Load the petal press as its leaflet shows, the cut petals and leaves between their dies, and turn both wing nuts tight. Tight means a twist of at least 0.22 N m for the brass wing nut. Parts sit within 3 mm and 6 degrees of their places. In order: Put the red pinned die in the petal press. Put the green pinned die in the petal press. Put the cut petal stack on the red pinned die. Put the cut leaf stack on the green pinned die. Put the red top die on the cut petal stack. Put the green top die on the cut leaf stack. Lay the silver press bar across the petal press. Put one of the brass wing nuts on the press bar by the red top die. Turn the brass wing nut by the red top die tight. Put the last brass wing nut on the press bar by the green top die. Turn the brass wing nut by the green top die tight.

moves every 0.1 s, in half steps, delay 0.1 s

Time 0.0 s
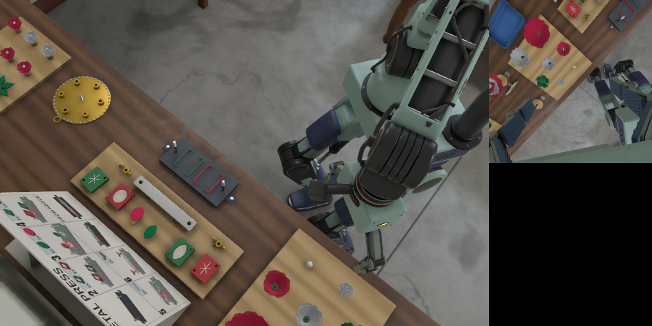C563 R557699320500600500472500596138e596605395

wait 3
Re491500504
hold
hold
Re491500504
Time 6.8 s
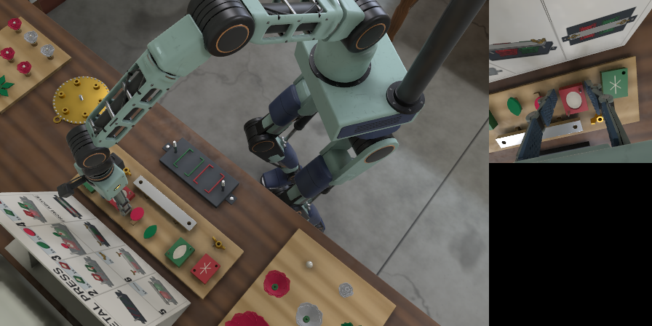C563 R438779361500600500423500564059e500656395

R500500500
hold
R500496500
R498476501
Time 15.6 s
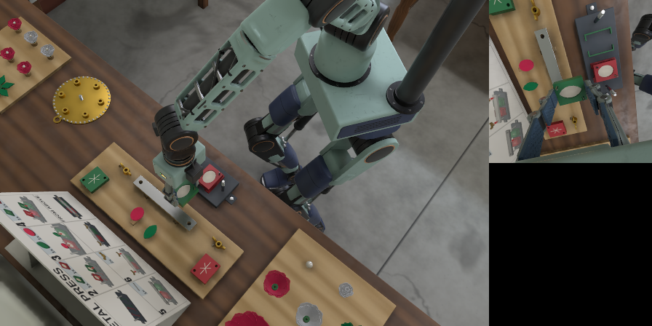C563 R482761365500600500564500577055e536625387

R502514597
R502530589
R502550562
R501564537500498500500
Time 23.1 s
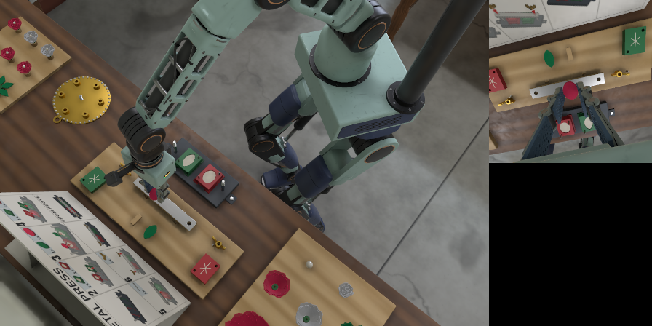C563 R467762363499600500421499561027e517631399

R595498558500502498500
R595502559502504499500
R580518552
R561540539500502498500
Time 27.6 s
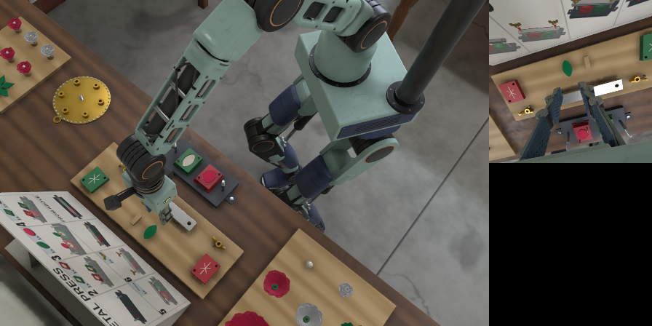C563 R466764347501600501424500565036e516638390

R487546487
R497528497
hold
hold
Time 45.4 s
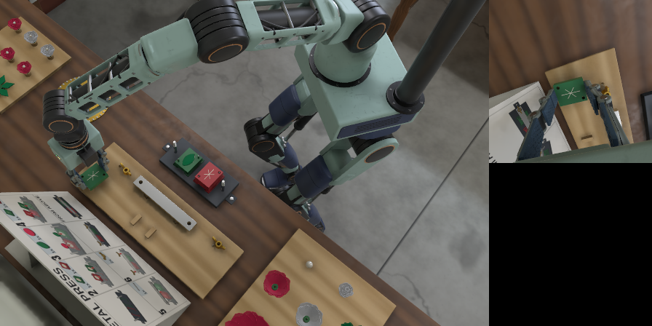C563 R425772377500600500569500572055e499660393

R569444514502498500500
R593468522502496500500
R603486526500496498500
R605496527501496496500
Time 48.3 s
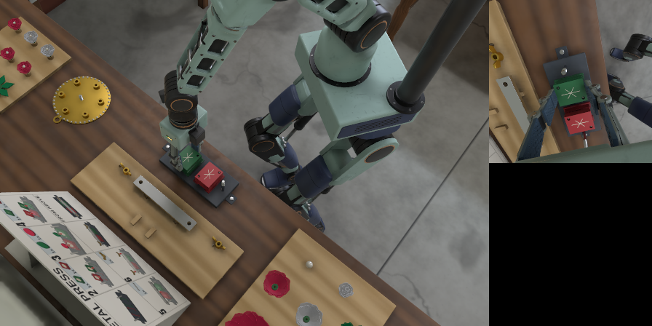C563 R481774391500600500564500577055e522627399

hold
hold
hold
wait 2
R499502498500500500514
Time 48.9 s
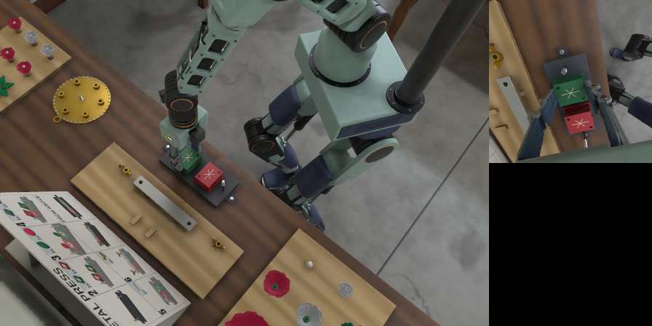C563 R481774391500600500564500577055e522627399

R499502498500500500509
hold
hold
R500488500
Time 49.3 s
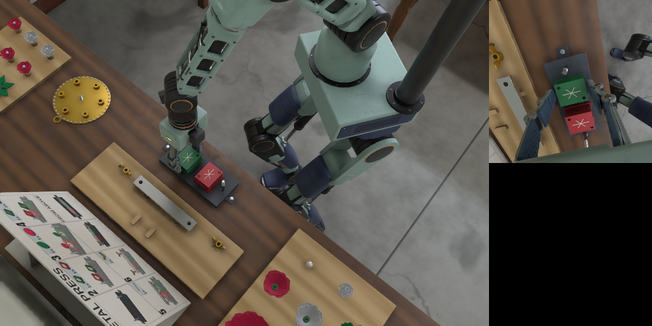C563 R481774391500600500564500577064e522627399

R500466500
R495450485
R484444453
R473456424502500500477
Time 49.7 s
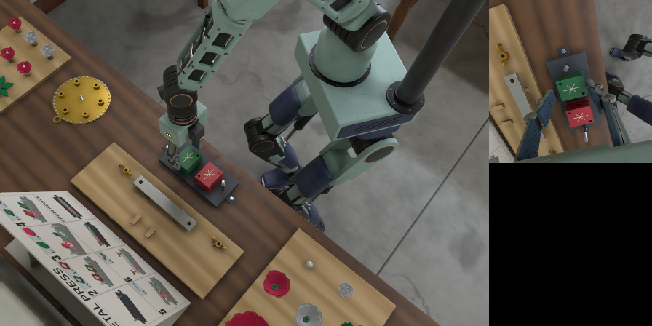C563 R481768390500600499564500577064e527623400

R464480409
R461504406
R463526415
R472538436
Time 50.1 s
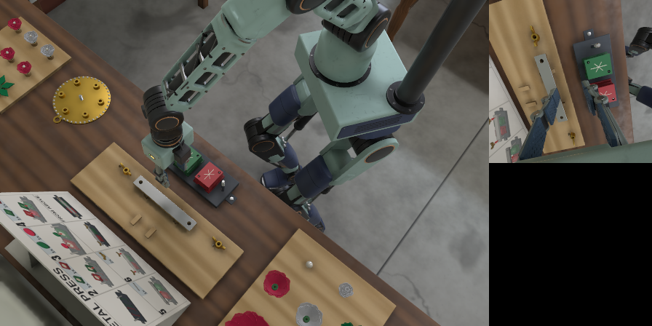C563 R474763371500600501564499577042e529627391

R484544465
R493536486
R499518496
hold
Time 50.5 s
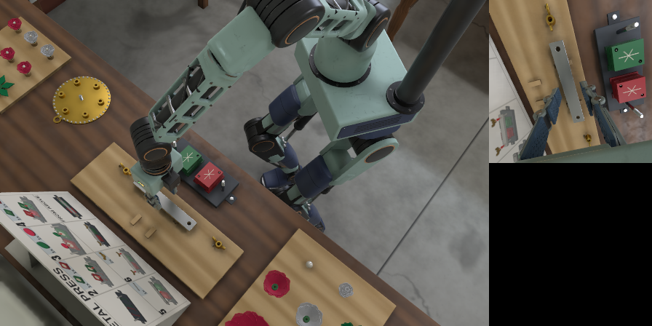C563 R469771362500600501564499577041e524636384

R500500502
hold
hold
R499514498
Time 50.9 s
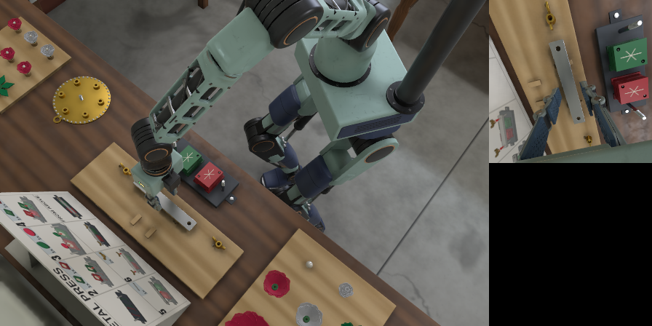C563 R469771362500600500564500577041e524636384

R497528495
R497530497
R499522498
R500514500
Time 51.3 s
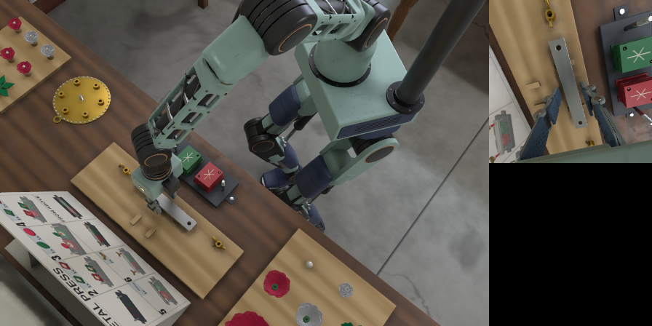C563 R469776361500600500564500577041e522639383

hold
hold
R502498500500500500478
hold
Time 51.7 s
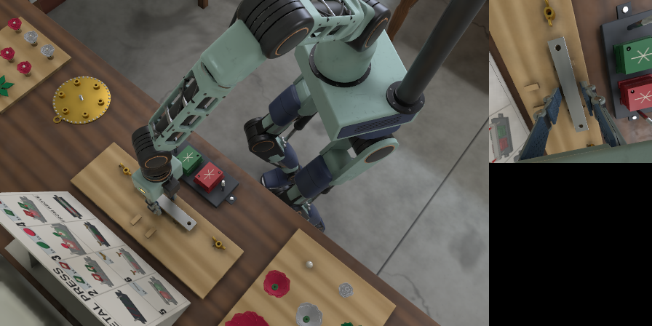C563 R469778361500600500564500577041e521640382

hold
hold
hold
hold
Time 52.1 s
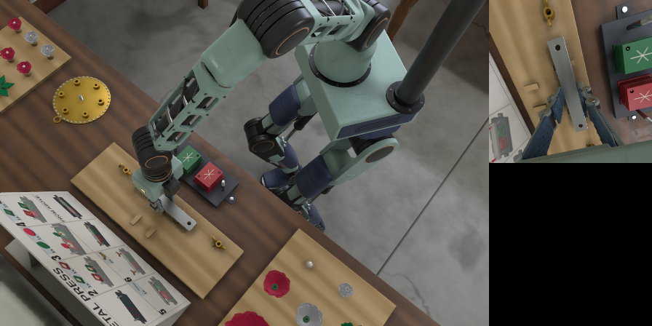C563 R469778361500600500564500577027e521640382

R499496498
R499478498
R501454502
R518432521
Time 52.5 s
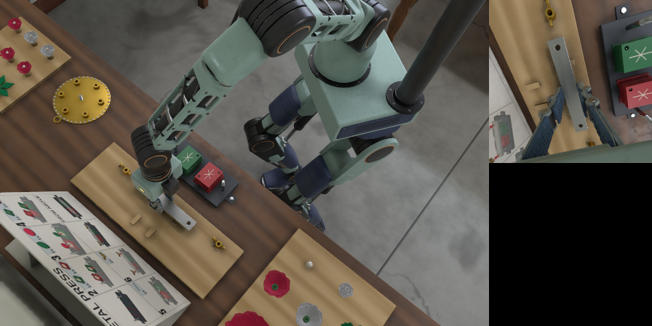C563 R469775361500600500564500577027e522639383

R537422542
R555438562
R564466575500500498500
R560490576
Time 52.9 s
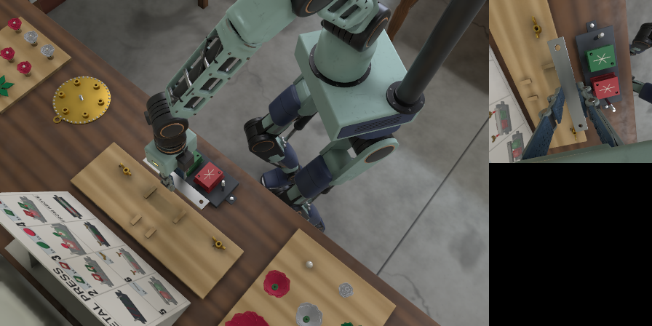C563 R478761372499600500564501577027e531626391

R553502570
R537510552
R520514529
R509510512
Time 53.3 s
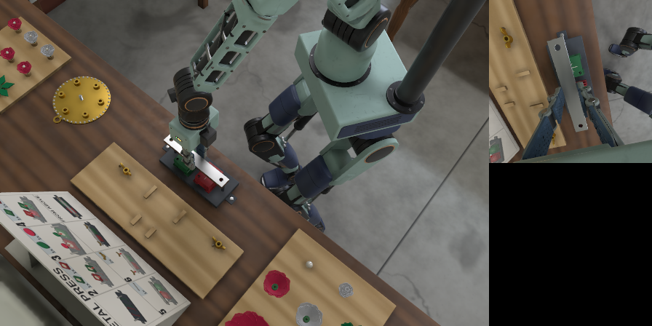C563 R488762385500600500564500577027e535619399

hold
R500496500
hold
hold
hold
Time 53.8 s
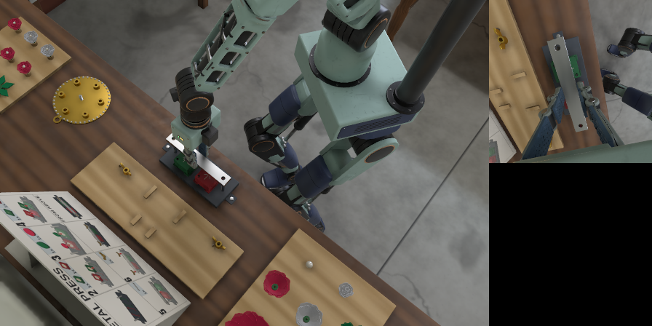C563 R489763386500600500564500577027e534619399

R500500500
R500502498
R500506498
R500506498
R502506499
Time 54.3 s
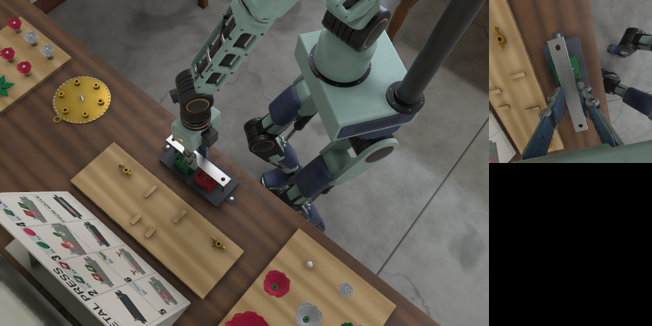C563 R489765385500600500564500577027e534620398

R502508500
R500510500
R500510500
R500508500
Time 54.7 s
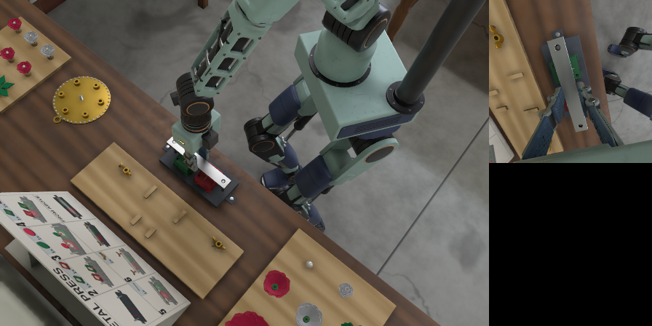C563 R489767385500600500564500577027e532621398

R500508500
R500508500
R500506500
R500506500
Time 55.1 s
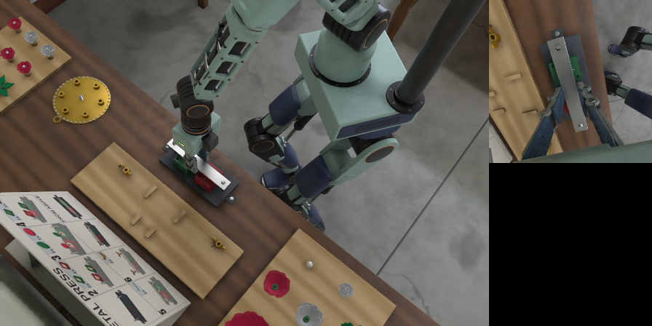C563 R489769385500600500564500577027e530623397

R500508498
R500508500
R498508500
R498506500
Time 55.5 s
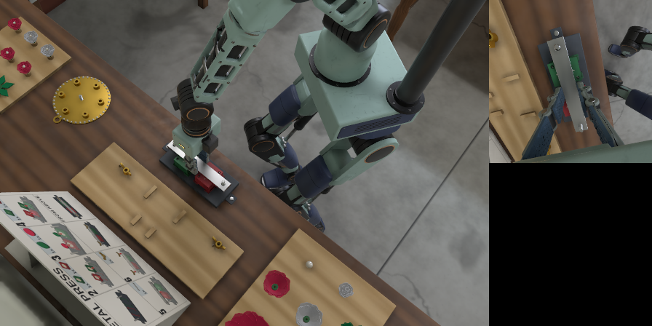C563 R489771385500600500564499577027e529624396

R500498500
hold
hold
hold
hold
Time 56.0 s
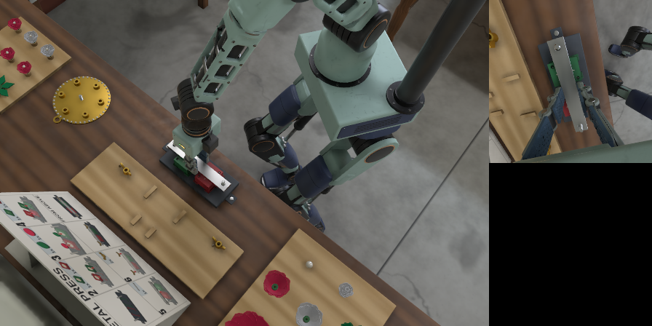C563 R489771385500600500564500577027e529624396

hold
R498500500500500500515
R499500498500500500509
hold
hold
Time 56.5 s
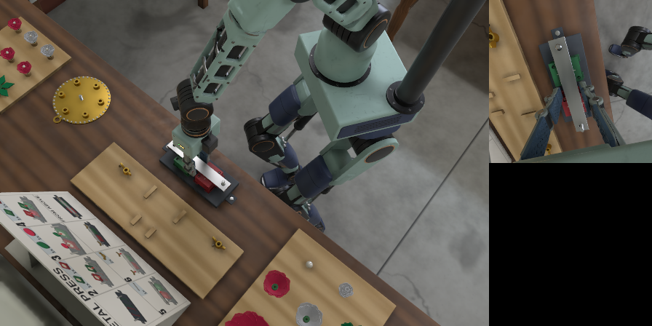C563 R489771385500600500564500577036e529624396

R502498500
R502478499
R503458486
R513456452
R522468417500502500481
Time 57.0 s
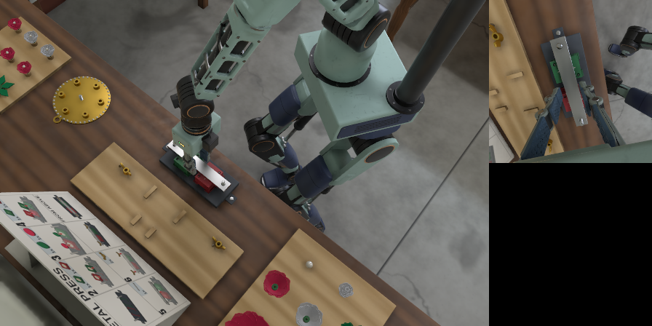C563 R489766384500600500564500577036e533621397

R522484396
R521496392500502500500
R523502393500504500500
R524506397
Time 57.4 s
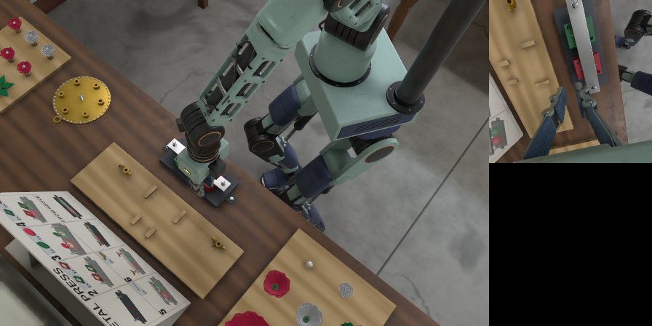C563 R494762363500600500565500576017e541622388

R522522409498502500500
R516540424498502500500
R511548455
R506548483498502500500
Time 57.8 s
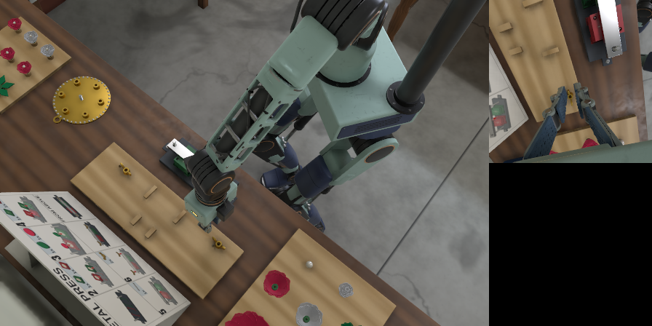C563 R498767343500600501567499574017e543630377

R500530498
R500510500
hold
hold
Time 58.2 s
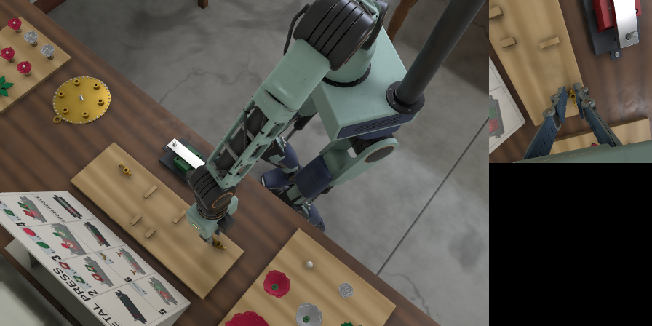C563 R499774340500600500567499574017e542634373

R498510500
R499518498500502500500
R500520498
R500516500
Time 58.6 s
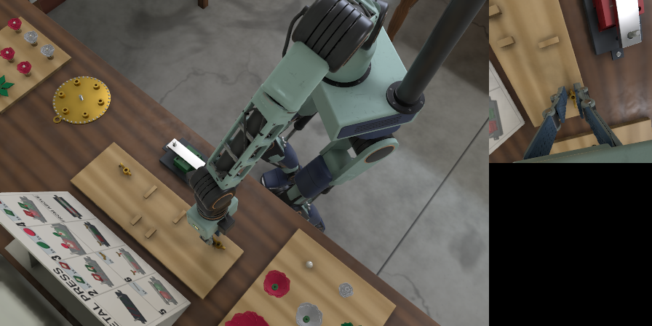C563 R499775340500600500568500573017e541636372

hold
R500504500
hold
R500500500500500500482
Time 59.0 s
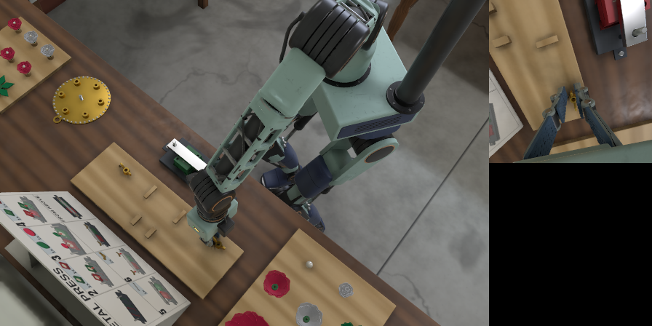C563 R499778340500600500568500573017e540637372

hold
hold
hold
hold
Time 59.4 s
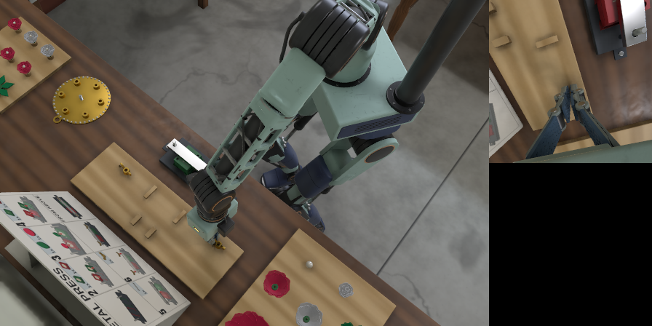C563 R499778340500600500568500573003e540637372

hold
R500488500
R500468500
R502444509500498500500
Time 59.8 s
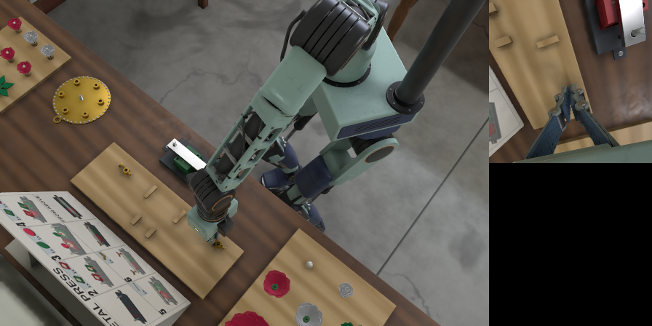C563 R499776340500600500568500573002e540636372

R503428523500494500500
R502430544500492500500
R502448570502492499500
R500472588502492499500
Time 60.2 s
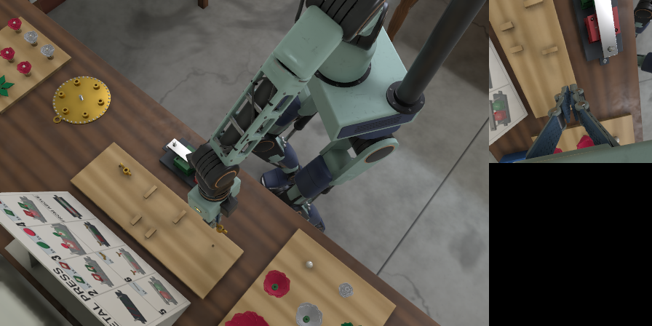C563 R500762347500600499565501576002e545626381

R502490597500492498500
R502502597500492500500
R501506584502492500500
R501510564
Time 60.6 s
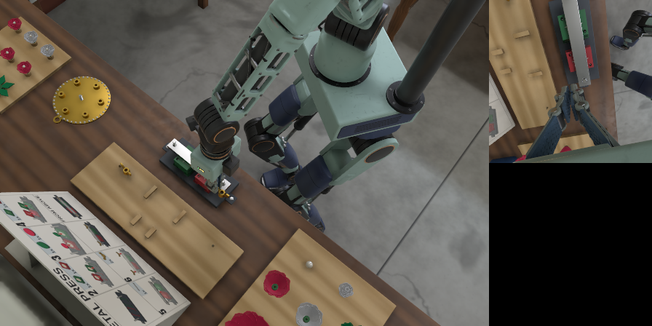C563 R500760368500600499560501580002e544618393

R501516539502498499500
R502516519
hold
hold
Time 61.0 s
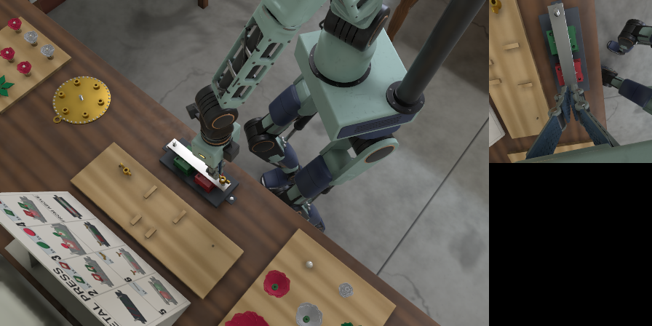C563 R500762376501600500558499581002e541618396

hold
R500500500
R502500500
R502502500
R502506500
R500508500
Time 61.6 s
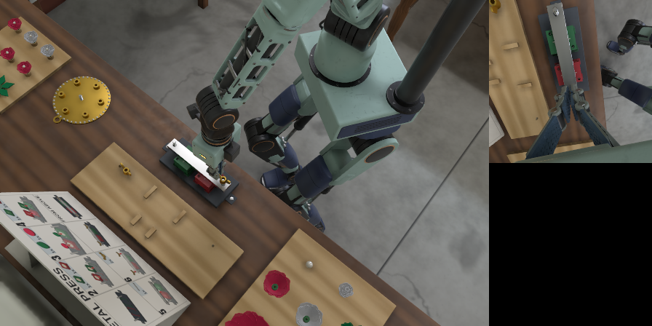C563 R500763376501600500558499581002e541618396

R500508498
R500506498
R500506500
R500508500
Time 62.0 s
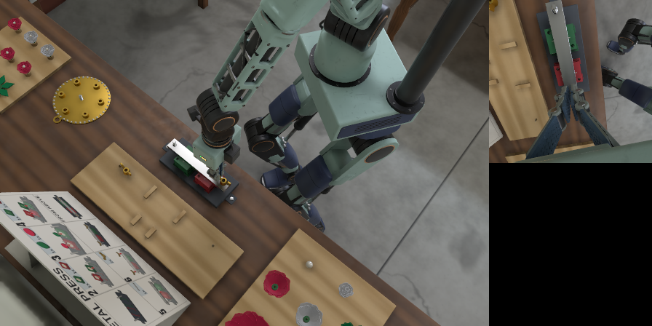C563 R500764375501600500558499581002e540619395

R500510500
R502510500
R500500500
hold
